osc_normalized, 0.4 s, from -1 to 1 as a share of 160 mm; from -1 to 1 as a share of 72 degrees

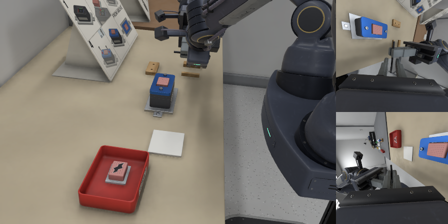R 408 -59 171, 0 94 -35, 0 -35 -94, 4. L 379 -52 171, 5 -77 -64, 0 -64 77, 20. Base. Camera 376 770 521, 6 -84 -54, -99 -12 6

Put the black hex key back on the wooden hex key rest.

[0.000, 0.000, 0.000, 0.000, 0.000, 0.000, 1.00, -0.005, 0.106, 0.086, 0.004, 0.001, -0.001, 0.57, 0.000, 0.000, 0.000]
